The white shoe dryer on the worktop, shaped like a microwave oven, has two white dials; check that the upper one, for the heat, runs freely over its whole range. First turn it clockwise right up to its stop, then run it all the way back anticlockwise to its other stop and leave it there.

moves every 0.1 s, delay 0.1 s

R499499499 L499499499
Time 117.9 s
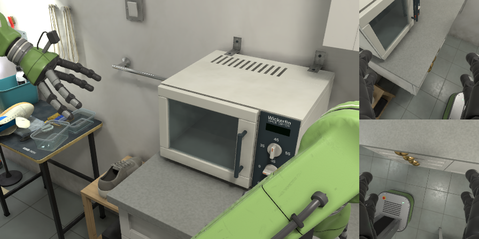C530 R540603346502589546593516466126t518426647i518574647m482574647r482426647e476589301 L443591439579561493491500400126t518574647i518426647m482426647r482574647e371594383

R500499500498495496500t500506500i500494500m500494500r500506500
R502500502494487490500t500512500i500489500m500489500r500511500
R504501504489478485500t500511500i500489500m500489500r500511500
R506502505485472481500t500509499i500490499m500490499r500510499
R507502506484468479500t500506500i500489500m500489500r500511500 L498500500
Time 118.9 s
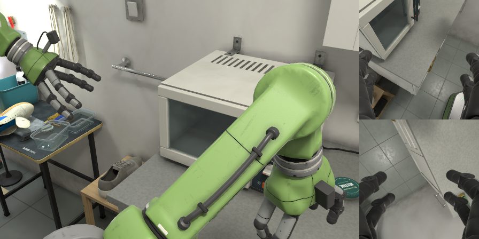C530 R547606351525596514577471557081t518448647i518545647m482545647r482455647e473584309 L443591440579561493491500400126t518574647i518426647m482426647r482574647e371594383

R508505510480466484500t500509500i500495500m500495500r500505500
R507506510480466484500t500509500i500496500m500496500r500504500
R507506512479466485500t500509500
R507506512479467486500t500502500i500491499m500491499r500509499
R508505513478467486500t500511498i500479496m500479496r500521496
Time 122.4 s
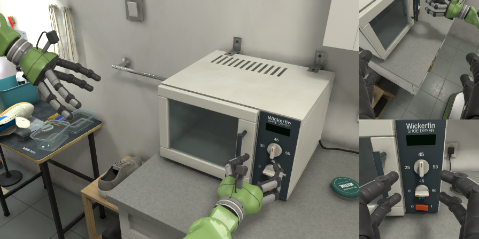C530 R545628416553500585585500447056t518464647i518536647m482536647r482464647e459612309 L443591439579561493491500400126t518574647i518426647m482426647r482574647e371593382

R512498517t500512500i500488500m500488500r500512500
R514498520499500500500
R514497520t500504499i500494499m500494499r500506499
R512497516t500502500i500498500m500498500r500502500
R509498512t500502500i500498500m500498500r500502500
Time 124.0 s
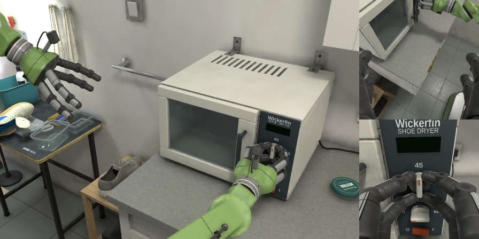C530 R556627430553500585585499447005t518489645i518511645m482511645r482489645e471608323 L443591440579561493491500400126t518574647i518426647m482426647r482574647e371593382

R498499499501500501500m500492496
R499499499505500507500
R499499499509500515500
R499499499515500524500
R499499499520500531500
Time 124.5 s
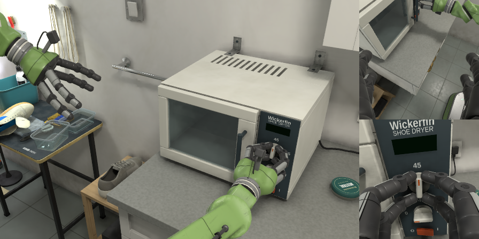C530 R556627430553500585584512448004t518490645i518510645m482510645r482490645e471608323 L443591439579561493491500400126t518574647i518426647m482426647r482574647e371593382

R499499499522500535500
R499499499523500537500
R499499499523500537500
R499499499523500537500
R499499499523500537500
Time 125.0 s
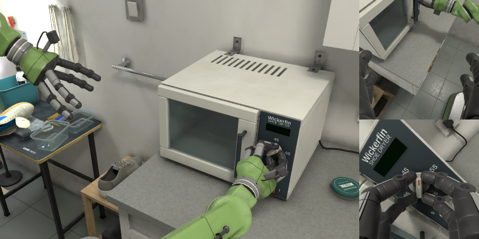C530 R556627431553500585553578467004t518490645i518510645m482510645r482490645e471605324 L443591440579561493491500400126t518574647i518426647m482426647r482574647e371593382

R499499499522500535500
R499499499519500530500
R499499499516500525500
R499499499512500518500
R499499499508500512500
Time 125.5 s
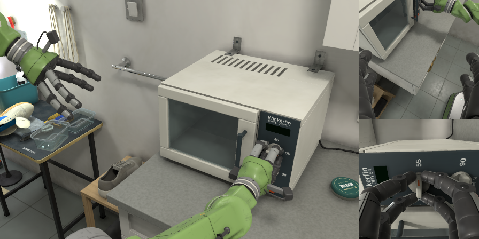C530 R556627431553500585496600502004t518489645i518510645m482511645r482490645e472601324 L443591440579561493491500400126t518574647i518426647m482426647r482574647e371593382

R499499499504500507500i500495497m500490496r500505498
hold
Rt500508497i500497499r500503499
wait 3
R499498498
hold
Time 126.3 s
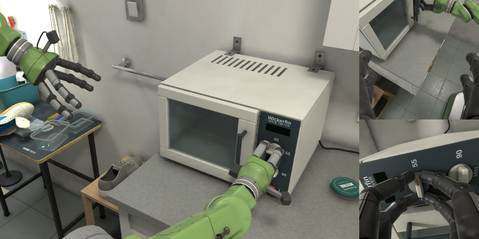C530 R556627430553500585485598509004t518487646i518508644m482512645r482492644e472601324 L443591440579561493491500400126t518574647i518426647m482426647r482574647e371593382

hold
hold
R498498499494499489500
R498498499486499478500
R499498499479500467500e500502501
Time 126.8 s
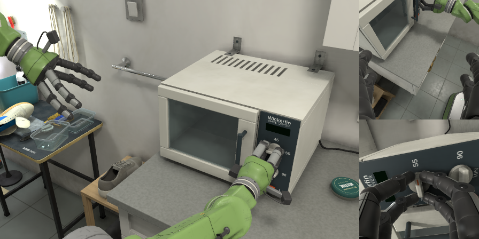C530 R555627430553500585491599506004t519488646i518509645m482512645r482491645e472601324 L443591440579561493491500400126t518574647i518426647m482426647r482574647e371593382

R499498498474500459500t500506497i500494497r500506498
R499498499473500455500
R499498499472500455500
R499498498472500455500
R499498498472500454500
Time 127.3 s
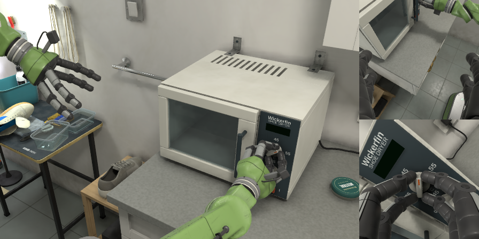C530 R555627430553500585559571463004t519490645i518510645m482511645r482491645e471605323 L443591440579561493491500400126t518574647i518426647m482426647r482574647e371593382

R499498498472500454500
R498498499472500455500
R498498499472500455500
R498498498472500455500
R499498499471500455500
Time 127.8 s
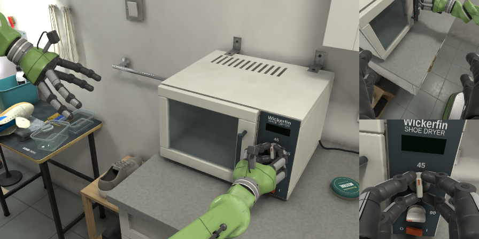C530 R555627430553500585583478448005t519490645i518510645m482511645r482491645e470610322 L443591440579561493491500400126t518574647i518426647m482426647r482574647e371593382

R499498499471500454500
R498498498472500455500
R498498499473500456500
R498498499476500461500
R498498499480500469500
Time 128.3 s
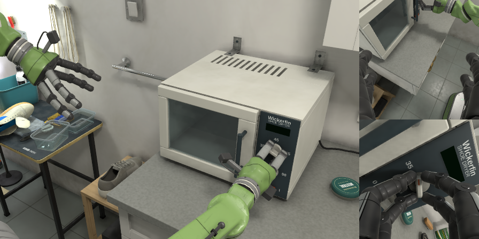C530 R556627430553500585528406482004t519490645i518510645m482511645r482490645e470613322 L443591440579561493491500400126t518574647i518426647m482426647r482574647e371593382

R498498499485500477500
R498498499490499484500
R498498499495499491500r500509496
Rt499504498i501491497m501494497
Rr501512495
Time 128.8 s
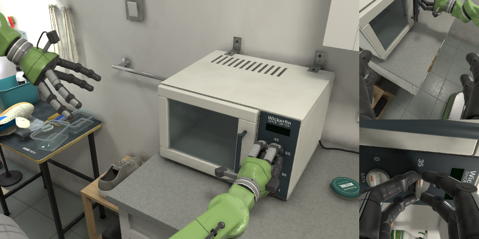C530 R555627430553500585489401506004t519491644i518512645m482508644r482488646e470613322 L443591439579561493491500400126t518574647i518426647m482426647r482574647e371593382

hold
Rt500502499i500492497m500496498r500509496
Rt500501500i500497499m500499500r500503499
R498498498t500499500i500501500m500501500r500499500
Rt500499500m500501500r500499500
R498498497t500498500i500502500m500502500r500499500
Rt500498500i500503500m500503500r500498500
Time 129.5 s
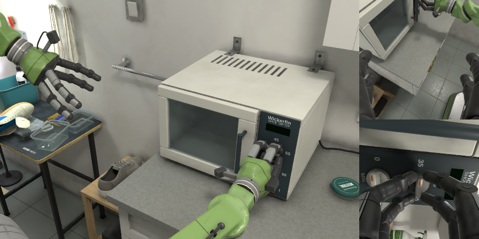C530 R555627430553500585489401506007t518490645i518513646m482509644r482486646e469613322 L443591440579561493491500400126t518574647i518426647m482426647r482574647e371593382

R498499496t500494500i500506500m500507501r500495500
R495499493t500487501i500512500m500514501r500487500
R492499488t500485502i500513501m500515502r500487501
R486498477m500512501r500491500
R479498466t500494501r500496500
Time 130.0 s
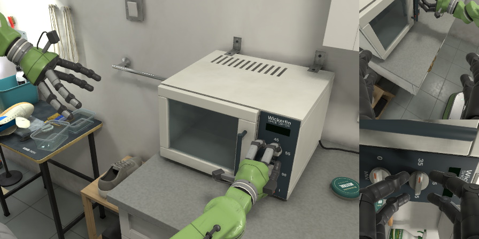C530 R553627426553500585489401507035t518475646i518526646m482524646r482473647e465616316 L443591440579561493491500400126t518574647i518426647m482426647r482574647e371593382

R474498459
R473497458
R478497465m500501500
R484498476
R492499488
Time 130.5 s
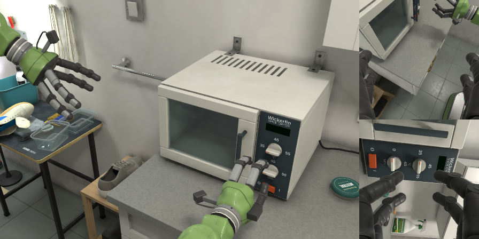C530 R541627406553500585489401507041t518471647i518528647m482529646r482471646e450622300 L443591439579561493491500400126t518574647i518426647m482426647r482574647e371593382

R497499496
hold
hold
hold
hold
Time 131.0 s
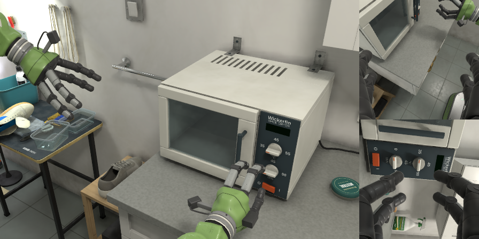C530 R539627405553500585489401507041t518471647i518528647m482529646r482471646e449622299 L443591440579561493491500400126t518574647i518426647m482426647r482574647e371593382

hold
hold
hold
hold
hold
R500499499
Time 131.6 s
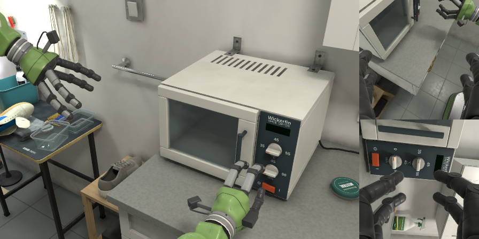C530 R539627405553500585489401507041t518471647i518528647m482529646r482471646e449622299 L443591440579561493491500400126t518574647i518426647m482426647r482574647e371593382

hold
hold
hold
hold
hold
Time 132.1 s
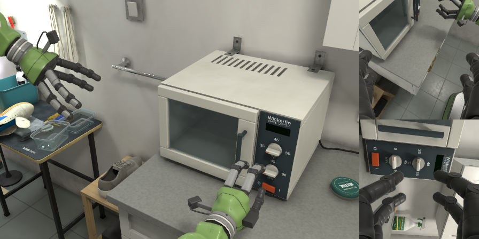C530 R539627405553500585489401506041t518471647i518528647m482529646r482471646e449622300 L443591440579561493491500400126t518574647i518426647m482426647r482574647e371593382

hold
R499499499
done
